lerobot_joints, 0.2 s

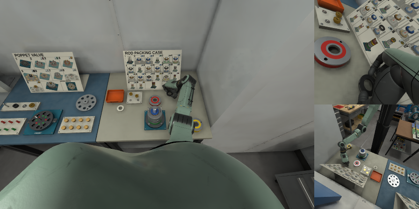R joints -18 37 47 34 -66 -67, 667 317 19, 0 0 -100, 24 97 0, 27, tips 22 24 130, 22 88 130, 8 53 79, -14 50 71. Torso joints 762. Base. Head 34 58. Camera 87 39 878, 44 30 -85, 56 -83 0
{"j1.pos": -18.5, "j2.pos": 36.9, "j3.pos": 46.6, "j4.pos": 34.1, "j5.pos": -66.0, "j6.pos": -67.1, "grip.pos": 24, "thumb_x.pos": 22.3, "thumb_y.pos": 23.8, "thumb_z.pos": 129.7, "index_x.pos": 22.0, "index_y.pos": 87.8, "index_z.pos": 130.5, "middle_x.pos": 8.1, "middle_y.pos": 52.8, "middle_z.pos": 79.2, "ring_x.pos": -13.6, "ring_y.pos": 49.6, "ring_z.pos": 71.1, "t1.pos": 762.1, "forward.pos": 0.0, "left.pos": 0.0, "turn_left.pos": 0.0, "pan.pos": 34.3, "tilt.pos": 57.9}

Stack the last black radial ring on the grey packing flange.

{"j1.pos": -18.5, "j2.pos": 36.4, "j3.pos": 50.0, "j4.pos": 33.4, "j5.pos": -68.5, "j6.pos": -65.4, "grip.pos": 11, "thumb_x.pos": 23.0, "thumb_y.pos": 39.0, "thumb_z.pos": 124.3, "index_x.pos": 24.0, "index_y.pos": 73.7, "index_z.pos": 124.7, "middle_x.pos": 8.1, "middle_y.pos": 52.7, "middle_z.pos": 77.6, "ring_x.pos": -13.6, "ring_y.pos": 50.5, "ring_z.pos": 68.5, "t1.pos": 762.1, "forward.pos": 0.0, "left.pos": 0.0, "turn_left.pos": 0.0, "pan.pos": 34.1, "tilt.pos": 57.9}
